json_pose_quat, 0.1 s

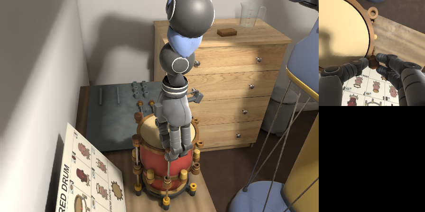R 739 175 274, 1 1 -100, -25 97 1, 16, tips 0 -19 176, 15 18 178, -15 21 178. Base. Camera 889 672 782, -19 -79 -58, -98 21 3
{"arm": {"position": [0.739, 0.175, 0.274], "rotation": [0.006, -0.125, 0.992, 0.005], "gripper": 0.016, "thumb": [0.000, -0.019, 0.176], "index": [0.015, 0.018, 0.178], "middle": [-0.015, 0.021, 0.178]}, "base": [0.000, 0.000, 0.000]}

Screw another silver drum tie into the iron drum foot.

{"arm": {"position": [0.737, 0.176, 0.274], "rotation": [0.003, 0.088, 0.996, 0.007], "gripper": 0.001, "thumb": [0.000, -0.009, 0.172], "index": [0.015, 0.011, 0.175], "middle": [-0.015, 0.013, 0.175]}}
